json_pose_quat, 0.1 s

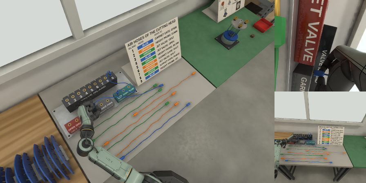R 790 135 69, 40 -83 -39, 92 36 17, 0, tips 20 44 128, 24 69 131, 8 54 76, -13 52 68. Base. Camera 384 187 948, 36 -30 -88, -52 -85 7
{"arm": {"position": [0.790, 0.135, 0.069], "rotation": [0.494, 0.507, 0.661, -0.250], "gripper": 0.000, "thumb": [0.020, 0.044, 0.128], "index": [0.024, 0.069, 0.131], "middle": [0.008, 0.054, 0.076], "ring": [-0.013, 0.052, 0.068]}, "base": [0.000, 0.000, 0.000]}

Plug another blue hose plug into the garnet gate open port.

{"arm": {"position": [0.791, 0.137, 0.065], "rotation": [0.508, 0.468, 0.688, -0.221], "thumb": [0.023, 0.050, 0.126], "index": [0.026, 0.063, 0.128], "middle": [0.008, 0.053, 0.076]}}
